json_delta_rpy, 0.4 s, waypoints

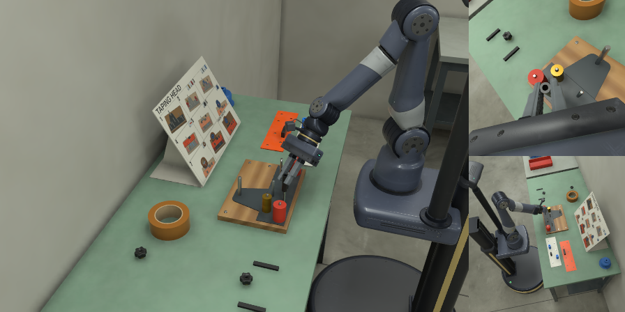R 374 234 131, 34 59 -73, 86 -50 0, 15. Base. Camera 167 1325 997, 26 -77 -58, -95 -31 -1

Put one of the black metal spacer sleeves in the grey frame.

{"arm": {"position": {"x": -0.5, "y": 0.2, "z": -12.0}, "rotation": {"roll": 0.1, "pitch": 0.0, "yaw": -0.1}, "grip": 0.00}, "base": {"forward": 0.1, "left": 0.1, "turn_left": 0.0}}
